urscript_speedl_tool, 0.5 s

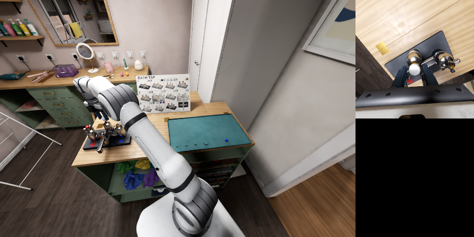R -462 507 556, 1 100 0, 96 -1 -29, 40. Base. Head -31 43. Camera 657, 0 68 74, 100 0 0

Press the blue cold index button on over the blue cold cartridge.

speedl(in_tool([0.036, 0.175, -0.026, 0.00, 0.00, 0.00]), a=5)
rq_move(181)
set_base([0.000, 0.000, 0.000])
set_head([0.00, 0.00])
